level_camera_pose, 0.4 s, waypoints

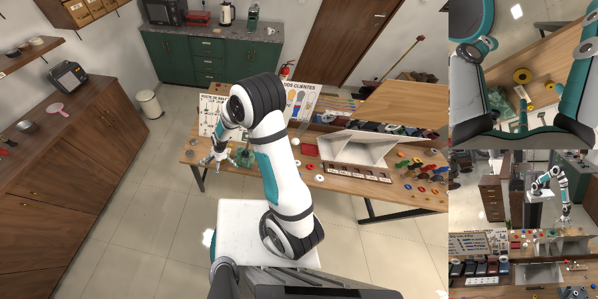R -36 826 451, -6 100 5, 5 -5 100, 134, tips 0 -75 147, 113 -37 129, 45 62 147, -44 60 147, -113 -36 129. Base. Camera 888, 0 84 54, 100 0 0
R491706363494600505505495600134t500500500i500500500m500500500r500500500l500500500 B500500500

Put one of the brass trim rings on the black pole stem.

R492707365494600502477497597113t500510499i501500500m492488499r506492499l499500500
